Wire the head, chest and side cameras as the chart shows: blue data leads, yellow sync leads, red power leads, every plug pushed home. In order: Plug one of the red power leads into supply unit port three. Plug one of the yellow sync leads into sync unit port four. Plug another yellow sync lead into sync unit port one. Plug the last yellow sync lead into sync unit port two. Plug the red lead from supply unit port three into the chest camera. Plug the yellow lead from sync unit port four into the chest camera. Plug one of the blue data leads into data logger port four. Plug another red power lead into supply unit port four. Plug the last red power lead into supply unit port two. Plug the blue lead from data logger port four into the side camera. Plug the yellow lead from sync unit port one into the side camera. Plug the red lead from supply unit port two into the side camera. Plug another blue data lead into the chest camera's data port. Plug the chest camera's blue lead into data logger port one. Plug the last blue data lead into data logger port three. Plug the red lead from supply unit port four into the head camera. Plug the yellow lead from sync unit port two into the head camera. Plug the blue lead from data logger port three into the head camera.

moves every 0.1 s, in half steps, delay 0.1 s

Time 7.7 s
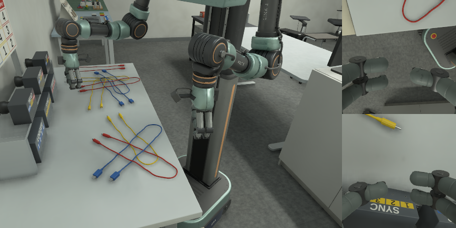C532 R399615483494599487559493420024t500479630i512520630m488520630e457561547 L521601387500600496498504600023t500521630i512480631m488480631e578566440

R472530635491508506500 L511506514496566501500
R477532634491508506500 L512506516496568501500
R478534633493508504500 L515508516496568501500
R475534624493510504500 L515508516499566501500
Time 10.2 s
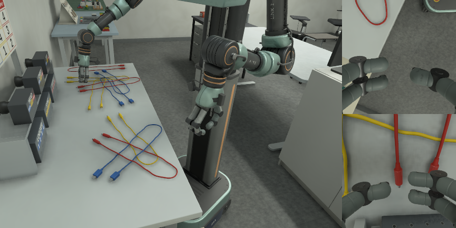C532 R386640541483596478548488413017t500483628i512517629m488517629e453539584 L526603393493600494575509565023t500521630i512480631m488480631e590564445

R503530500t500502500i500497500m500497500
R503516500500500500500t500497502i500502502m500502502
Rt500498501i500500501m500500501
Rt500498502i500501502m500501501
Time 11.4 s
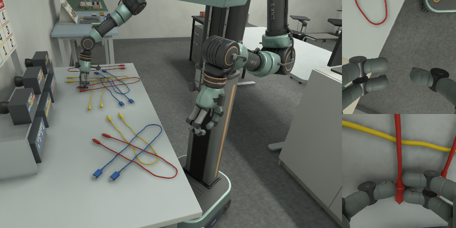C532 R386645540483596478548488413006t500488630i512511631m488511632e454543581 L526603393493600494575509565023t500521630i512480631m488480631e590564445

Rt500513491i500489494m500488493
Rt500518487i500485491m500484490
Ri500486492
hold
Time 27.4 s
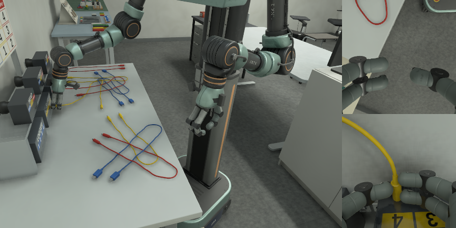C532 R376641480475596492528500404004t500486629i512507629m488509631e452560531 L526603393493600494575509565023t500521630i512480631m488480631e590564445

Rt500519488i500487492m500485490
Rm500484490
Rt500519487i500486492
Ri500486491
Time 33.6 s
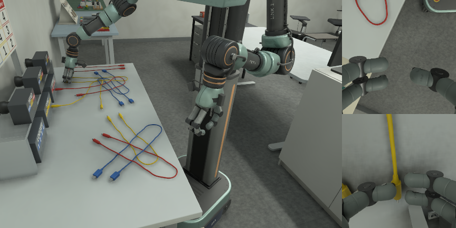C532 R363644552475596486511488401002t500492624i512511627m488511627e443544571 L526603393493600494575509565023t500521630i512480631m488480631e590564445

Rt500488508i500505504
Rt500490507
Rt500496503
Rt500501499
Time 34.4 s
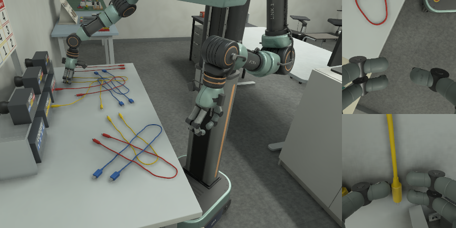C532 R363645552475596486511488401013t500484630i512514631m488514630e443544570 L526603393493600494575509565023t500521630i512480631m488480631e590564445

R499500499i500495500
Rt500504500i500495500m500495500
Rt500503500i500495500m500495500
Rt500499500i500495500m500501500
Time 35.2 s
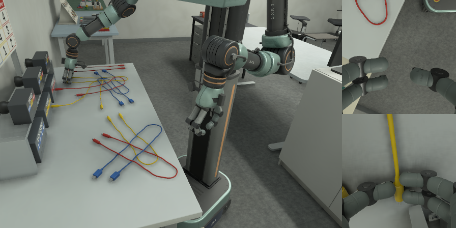C532 R363645552475596486511488401004t500488629i512508630m488511631e442544570 L526603393493600494575509565023t500521630i512480631m488480631e590564445

hold
R501498501t500518487
R503494500
R503482500
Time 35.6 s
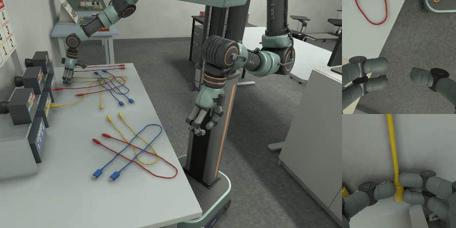C532 R363645552475596486511488401004t500488630i512507630m488511631e442544570 L526603393493600494575509565023t500521630i512480631m488480631e590564445

R503466500t500516489i500489493m500486492
R503450500t500514491i500491495m500487494
R503436497
R506426486
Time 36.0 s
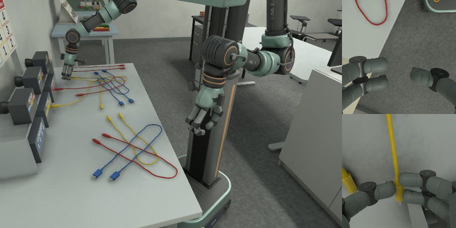C532 R363636552475596486511488401004t500488630i512508630m488511631e443538578 L526603393493600494575509565023t500521630i512480631m488480631e590564445

R512424469
R525430437500496500500t500515490i500489494m500486492
R540440409t500517488i500487493m500485491
R547452390501496501500t500518486i500486491m500483489
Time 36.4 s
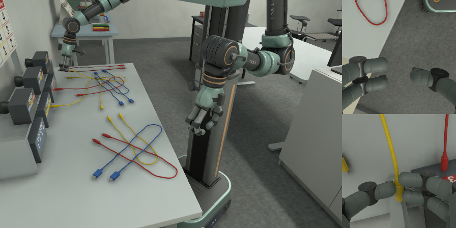C532 R367622540475596486513489401003t500488630i512507630m488511631e442529586 L526603393494600494575509565023t500521630i512480631m488480631e590564445

R550458385501494501500t500519485m500482489
R554464381501494501500t500518486m500483490
R557468378501494501500t500515490i500489494m500486493
R553480382501494501500i500490494
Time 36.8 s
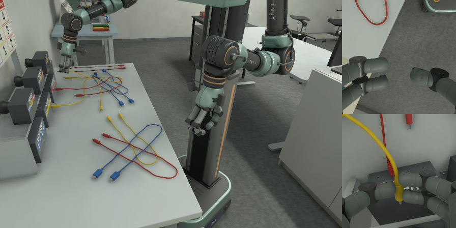C532 R378614515474596486517491402003t500488630i512507630m488511632e446539580 L526603393494600494575509565023t500521630i512480631m488480631e590564445

R546494383
R541512390501496501500i500489493m500486492
R538526396501496501500
R541542393501494501500
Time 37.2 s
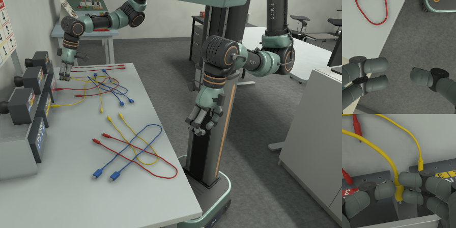C532 R387617492474596486520492402003t500488631i512507631m488510632e456558558 L526603393494600494575509565023t500521630i512480631m488480631e589564445

R543554392501494501500
R547562390501496501500t500516489
R545560397503496503500t500518487i500487492m500484490
R528560409501496501500t500519486i500486491m500483489
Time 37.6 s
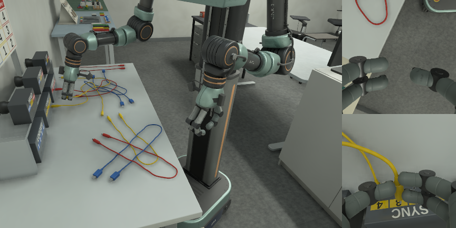C532 R397631466474596487524494403003t500488631i512507631m488510632e468565532 L526603393493600494575509565023t500521630i512480631m488480631e590564445

R504556427501496501500t500520485i500485490m500482489
R481544454
R472534474
R471524487
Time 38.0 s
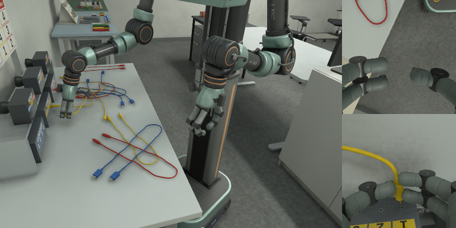C532 R393639458474596488525495403003t500488631i512507631m488510632e464563518 L526604392493600494575509565023t500521630i512480631m488480631e590564445

R476516493
R487508496t500519486i500486491m500483489
R497502500t500516489i500489493m500486492
Rt500515489
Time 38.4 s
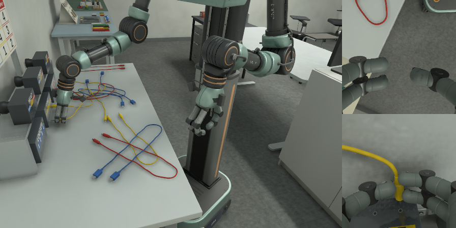C532 R390642456474596487525494403003t500488631i512507631m488510632e461562516 L526604393493600494575509565023t500521630i512480631m488480631e590564445

hold
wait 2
R499498501
hold
hold
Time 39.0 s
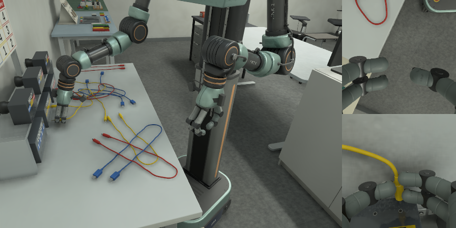C532 R390642456473596487525494403003t500488631i512507631m488510632e460562516 L526604393493600494575509565023t500521630i512480631m488480631e590564445

hold
hold
hold
R494490500499500501500
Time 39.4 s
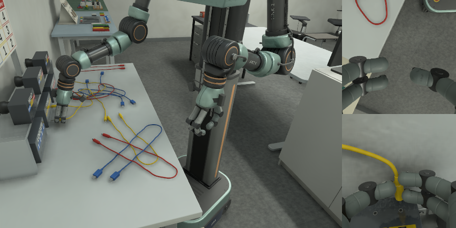C532 R390642456473596487525494403003t500488631i512507631m488510632e460562516 L526603393493600494575509565023t500521630i512480631m488480631e590564445

R489484497
R486488497
R487494498
R487498498t500516488m500485491
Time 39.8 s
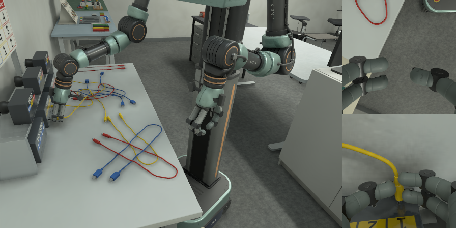C532 R387640456473595487525494403003t500488631i512507631m488510632e459561515 L526603393493600494575509565023t500521630i512480631m488480631e590564445

R487496496
R487494496500502503500t500518487i500487492m500484490
R486496494t500519485i500486490m500483489
R483496494t500520484i500485490m500482488
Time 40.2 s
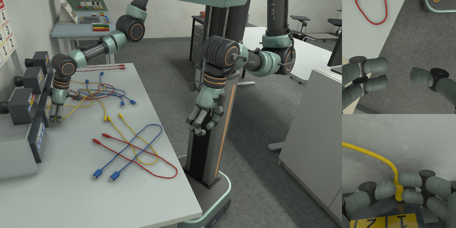C532 R386640455473595488525494403003t500488631i512507631m488510632e457560514 L526603393493600494575509565023t500521630i512480631m488480631e590564445

R480494494
R476492493
R475492494
R477492494
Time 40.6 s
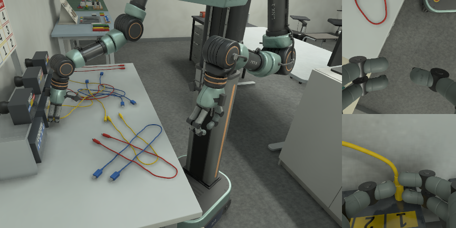C532 R384640455473596488524494403003t500488631i512507631m488510632e455559513 L526603393493600494575509565023t500521630i512480631m488480631e590564445

hold
hold
hold
hold
R490492498t500518486i500487491m500484490
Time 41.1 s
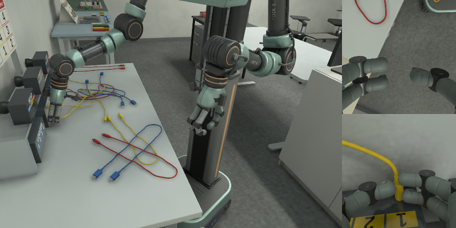C532 R384640455473596488524494403003t500488631i512507631m488510632e455559512 L526603393493600494575509565023t500521630i512480631m488480631e590564445

R500492500t500509492i500496495m500493494
R501492501t500497497i500508499m500504498
Rt500491499i500513500m500510499
Rt500489501i500514501m500511500
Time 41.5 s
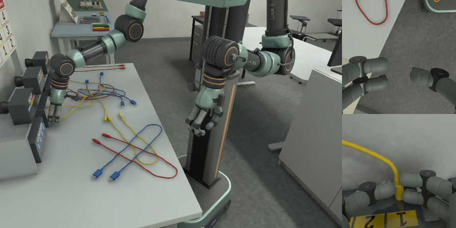C532 R384640455472595487525494403006t500487629i512510629m488511630e456560514 L525604392494600494575508565023t500521630i512480631m488480631e589564445

Rt500492501m500508501
Rt500497500i500503500m500503500
hold
R501500501t500501500i500499500
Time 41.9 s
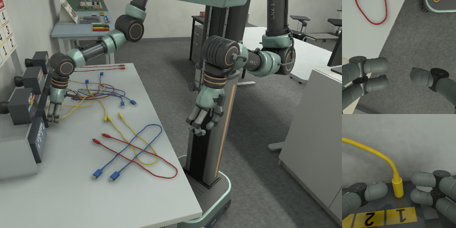C532 R384639455472595487525494403025t500478629i512521630m488520631e456560514 L526604393493600494575509565023t500521630i512480631m488480631e590564445

R501500501
hold
hold
hold
R510488504 L513502499500522500500
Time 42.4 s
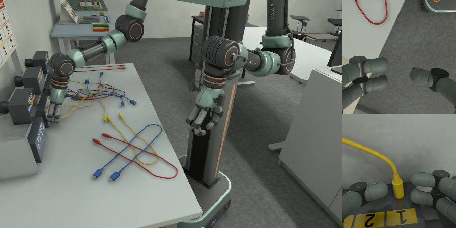C532 R384640455472595487525494403024t500479630i512520630m488520631e457560514 L526603393493600494575509565023t500521630i512480631m488480631e590564445

R518476507 L527508496500546497500
R530464510500502500500 L540512492500566497500
R538456513500508497500 L543514489499574499500
R549452528500522494500 L543516489496578499500
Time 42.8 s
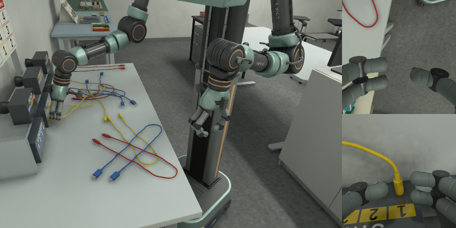C532 R390633457473595488522494403024t500479630i512520630m488520631e462563518 L532606391493600497596507529023t500521630i512480631m488480631e601560438

R556450540502538490500 L538516491496578499500
R561452549500552486500 L537518492499574499500
R564452552497560483500 L534520492499572499500
R566452553496564484500 L534520492497570500500
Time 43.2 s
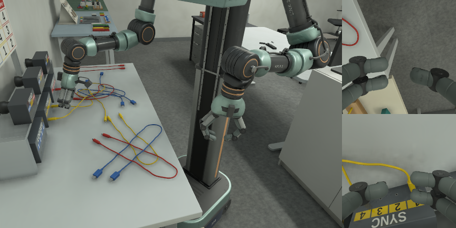C532 R401624465477597495494493400024t500479630i512520630m488520631e471566525 L539610389493600498598507481023t500521630i512480631m488480631e612552432

R563452553496564484500 L534522492496568501500
R561452552493562484500 L536522491496566501500
R560452550492558486500 L536524491497564500500
R559454549492556486500 L534524492497564500500
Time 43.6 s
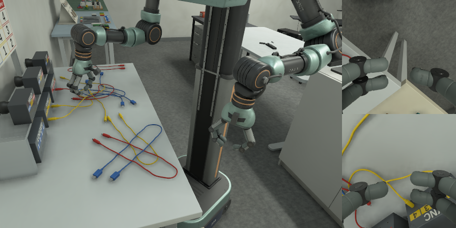C532 R414614475486599498450492414024t500479630i512520630m488520631e477567535 L546615387492600500577506437023t500521630i512480631m488480631e619546428

R554458548492554489500 L531524492496562501500
R549466545492548491500 L530524493497558503500
R546472542492544491500 L531526492497558503500
R535480533493534493500 L530528493499556501500
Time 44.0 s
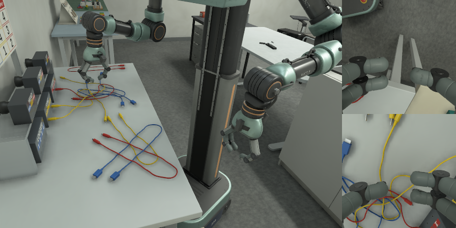C532 R425606485492600496422491438024t500479630i512520630m488520631e481566547 L553620385491600502543505410023t500521630i512480631m488480631e623541425

R522486523496524496500 L527528493499556501500
R511492511497512497500 L523526495497552503500
L523524495497548503500
L518520496499538501500
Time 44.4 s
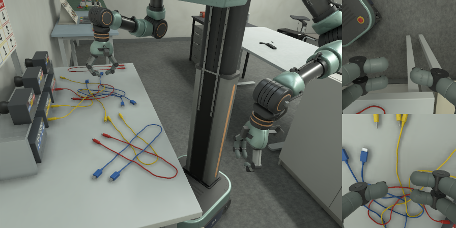C532 R429604488494600494413492451024t500479630i512520630m488520631e481565552 L558626384491599504505504400023t500521630i512480631m488480631e624540425

L513514499499526499500
L506506500500514500500
L501500501500504500500
hold
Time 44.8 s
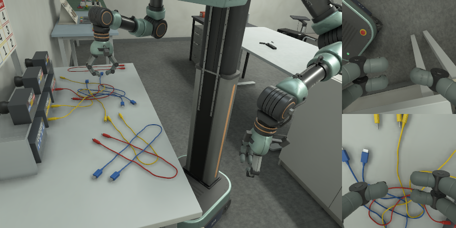C532 R429604488494600494413492451024t500479630i512520630m488520631e481565552 L561629383491599505489504401023t500521630i512480631m488480631e624540425

R500500503
hold
hold
R500498503
R499498504 L499498504
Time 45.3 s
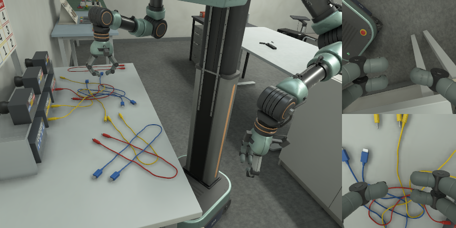C532 R429604488494600494413492450024t500479630i512520630m488520631e481564552 L561629383491600505489504401023t500521630i512480631m488480631e624541425

hold
hold
hold
L500498500 B500499498
B500496491
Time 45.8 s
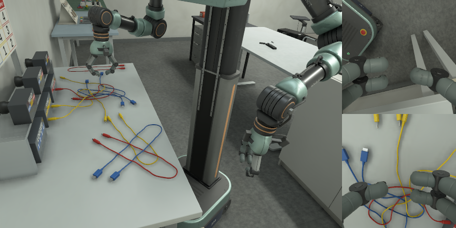C532 R429604489494600494413492450024t500479630i512520630m488520631e480564553 L560629383491600505489504401023t500521630i512480631m488480631e623541426

B500492480
B500488469
B499484459
L497496506 B499481450
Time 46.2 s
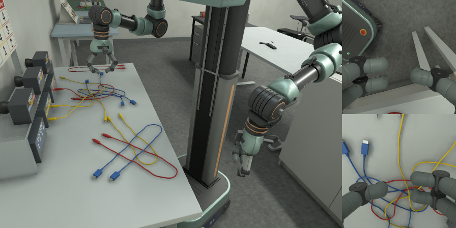C532 R426604498494600494410492456024t500479630i512520630m488520631e482564561 L550629384492599506482504402023t500521630i512480631m488480631e614541422

B499477441
B499474435
B498472429
B498470422
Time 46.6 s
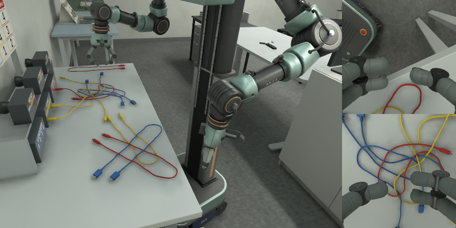C532 R420604530493600496403492475024t500479630i512520630m488520631e487564579 L518629394493599507463504407023t500521630i512480631m488480631e591541418

B497469419
B497468417
B497468417
B498468417
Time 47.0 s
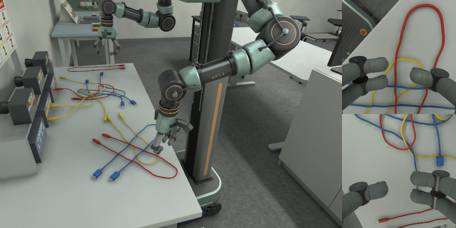C532 R421604568492600497400492499024t500479630i512520630m488520631e498564599 L485629412495600508442504419023t500521630i512480631m488480631e561541418

B498469420
B498470423
B498473430
B498475436
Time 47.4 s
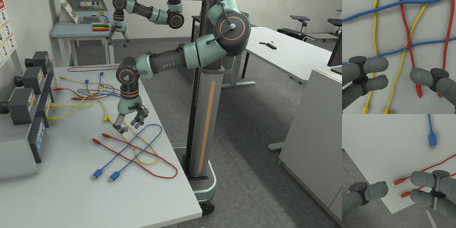C532 R431604603492600499403492521024t500479630i512520630m488520631e513564616 L458629437497600509425504434023t500521630i512480631m488480631e533541425

B499478444
R503498497 B499481451
B500486462
B500489470
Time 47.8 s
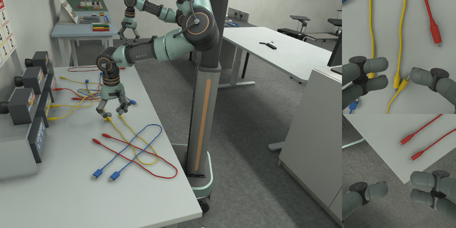C532 R441604622492600500406492534024t500479630i512520630m488520631e524564625 L445629454498600509417504444023t500521630i512480631m488480631e516541433

B500493482
hold
hold
hold
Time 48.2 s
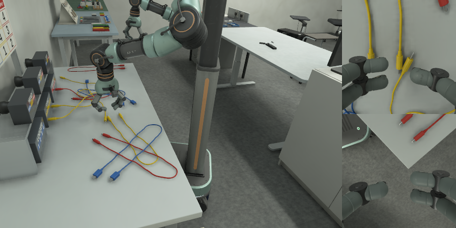C532 R444604628492600500408492538024t500479630i512520630m488520631e527564626 L441629460499600510415504448023t500521630i512480631m488480631e513541435

hold
hold
hold
L506524497t500495500i500504500m500504500
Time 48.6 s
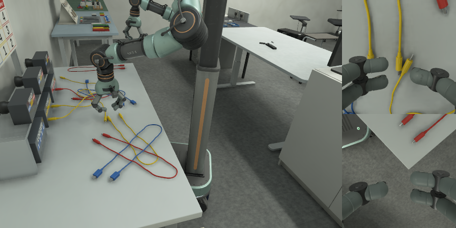C532 R444604628492600501408492538024t500479630i512520630m488520631e527564626 L441629460499600510415504448023t500521630i512480631m488480631e513541435

L511550492t500497499i500502499m500502499
L513564490500498500500t500491496i500506497m500506497
L510558490t500499499i500501499m500501499
L506548494t500494497i500506498m500506498
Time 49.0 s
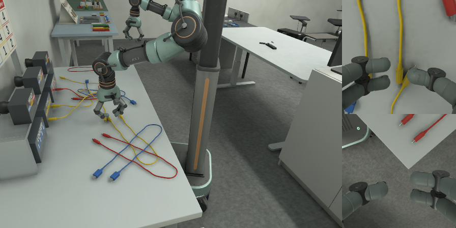C532 R444604628492600501408492538024t500479630i512520630m488520631e527564626 L443639458499599510415504447014t500515628i512484629m488484629e514547442

L504534499t500501502i500501502m500501502
L503518503t500498500i500502500m500502500
Lt500503502i500498502m500498502
Li500499501m500499501
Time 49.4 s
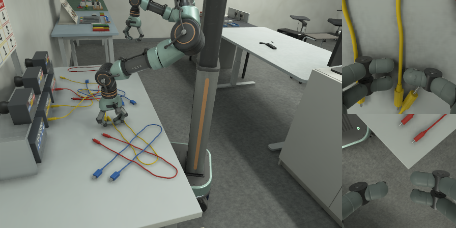C532 R444604628492600501408492538024t500479630i512520630m488520631e527564626 L443646458499600510415504448010t500514628i512486629m488486629e514550446

hold
Lt500496501i500504501m500504501
Li500505500m500505500
Lt500495500i500505500m500505500
Lt500496500i500505500m500505500
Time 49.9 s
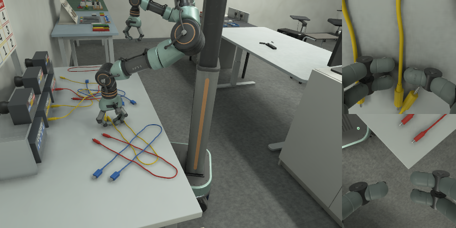C532 R444604628492600501408492538024t500479630i512520630m488520631e527564626 L443646458499600510415504447005t500512629i512490631m488490631e514550446

Lt500496500i500505500m500505500
Li500505500m500505500
Lt500496500i500505500m500505500
L501500499t500496500i500506500m500506500
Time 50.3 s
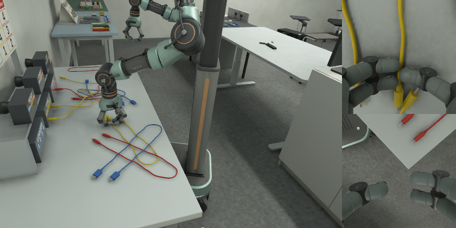C532 R444604628492600501408492538024t500479630i512520630m488520631e527564626 L443645458499600510415504447000t500509630i512494631m488494632e514550446

L503500497t500497499i500506499m500506499
L510496487t500496497i500504498m500505497
L519492473t500488492i500509494m500511493
L522492465t500482486i500514490m500515489
